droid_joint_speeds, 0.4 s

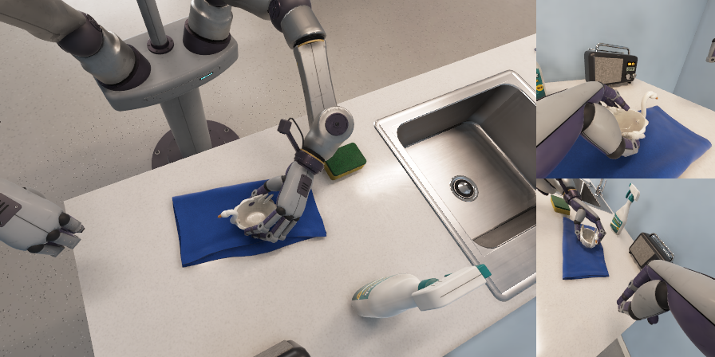R joints 7 24 65 3 58 -40, 573 -375 151, 0 1 -100, 90 44 0, 0, tips 16 47 137, 23 55 138, 5 34 91, -11 29 82. L joints -7 65 57 -123 -46 127, 688 -90 43, -24 -68 -69, -85 50 -19, 57, tips 17 -19 137, 26 -92 138, 5 -93 138, -15 -87 134. Camera 842 -199 647, -31 28 -91, 56 83 6

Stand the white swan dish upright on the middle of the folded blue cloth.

[0.00, 0.00, 0.00, 0.00, 0.00, 0.00, 1.00, 0.000, 0.004, 0.001, -0.002, -0.004, 0.000, 0.000, -0.001, -0.013, 0.000, -0.001, -0.015, 0.00, 0.00, 0.00, 0.00, 0.00, 0.00, 0.28, -0.007, 0.061, 0.007, 0.000, -0.043, 0.000, 0.004, -0.038, 0.002, -0.002, -0.021, 0.000]
